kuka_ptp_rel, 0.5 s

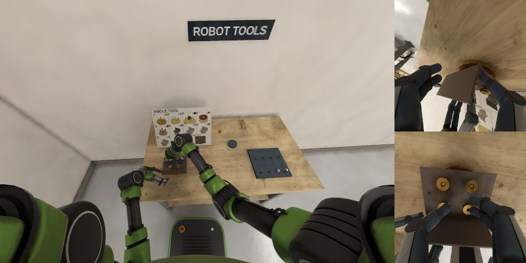R joints -35 20 81 37 -85 113, 481 142 95, 0 1 -100, 25 -97 0, 33, tips 0 -26 146, 12 24 147, -12 24 147. L joints 21 -23 121 20 -64 -148, 393 210 87, 17 -61 -77, 76 58 -29, 69, tips 0 44 145, 12 -42 146, -12 -42 147. Torso joints 707. Base. Head 0 52. Camera 108 1 887, 62 0 -78, 0 -100 0

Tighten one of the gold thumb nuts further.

R: PTP_REL {A1 0.76, A2 -0.94, A3 0.95, A4 1.51, A5 -5.34, A6 -6.18}
R: GRIP(33.4)
L: GRIP(69.3)
